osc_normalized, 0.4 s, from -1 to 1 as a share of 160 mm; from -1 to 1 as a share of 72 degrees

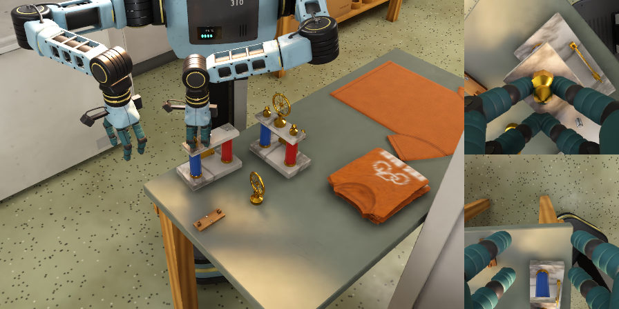R 437 -282 240, 0 0 -100, -87 -49 0, 49, tips 19 -33 131, 19 33 131, -19 32 131, -19 -32 131. L 348 -100 153, 0 0 -100, -97 25 0, 10, tips 20 14 130, 19 -13 130, -19 -4 130, -19 3 131. Base. Camera 1320 -154 985, -73 11 -67, 15 99 0

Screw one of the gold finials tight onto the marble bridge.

[0.000, -0.003, -0.001, 0.000, 0.000, 0.000, 0.11, 0.000, 0.000, 0.000, 0.000, 0.000, 0.000, 0.000, 0.000, 0.000, 0.000, 0.000, 0.000, 0.025, -0.020, 0.001, 0.001, 0.002, -0.229, 1.00, 0.000, 0.000, 0.000, 0.000, 0.000, 0.000, 0.000, 0.000, 0.000, 0.000, 0.000, 0.000, 0.000, 0.000, 0.000]
